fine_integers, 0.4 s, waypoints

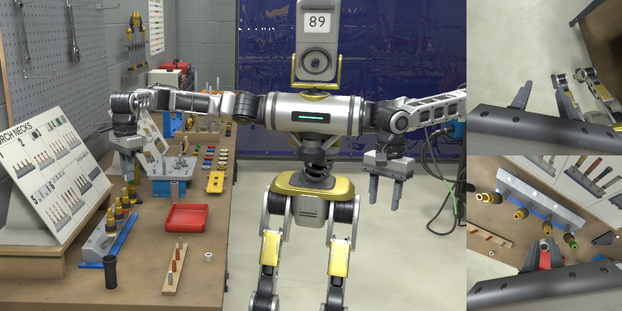R 396 -477 185, 0 1 -100, -54 -84 -1, 18. L 375 223 183, 0 0 -100, -46 -89 0, 47. Base. Camera 1493 156 618, -92 -27 -29, -28 96 1
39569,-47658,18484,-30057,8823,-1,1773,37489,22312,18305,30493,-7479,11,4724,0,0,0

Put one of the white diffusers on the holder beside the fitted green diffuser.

39674,-48939,17068,-30137,8843,-18,930,37477,22344,18253,30499,-7483,3,4724,-2,0,2
